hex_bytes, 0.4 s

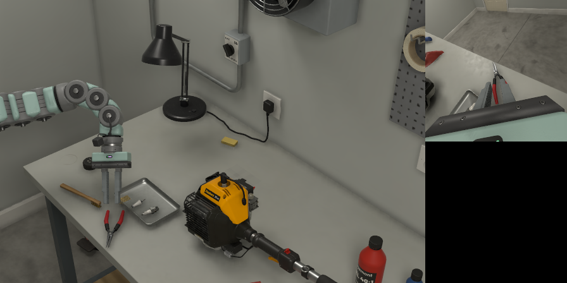R -311 1299 1503, 1 76 -65, -99 10 10, 24. Base. Camera 1379, 0 58 81, 100 1 0

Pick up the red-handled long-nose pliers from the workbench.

7348E38317B08056B4C8E800800800
